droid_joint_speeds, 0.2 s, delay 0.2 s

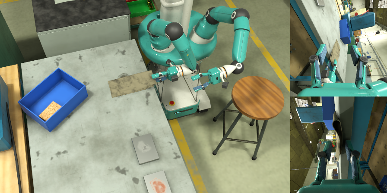R joints -16 48 125 -76 108 83, 390 -311 864, 0 -100 -7, 0 7 -100, 34. L joints -18 49 75 73 58 135, 577 -161 1000, 4 -98 -17, -34 -17 92, 60. Torso joints 405. Camera 1357 -680 2222, -53 17 -83, 30 96 1

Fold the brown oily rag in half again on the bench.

[0.01, 0.01, 0.00, 0.00, 0.00, 0.01, 0.80, 0.00, 0.00, 0.00, 0.00, 0.00, 0.00, 0.38, 0.000]
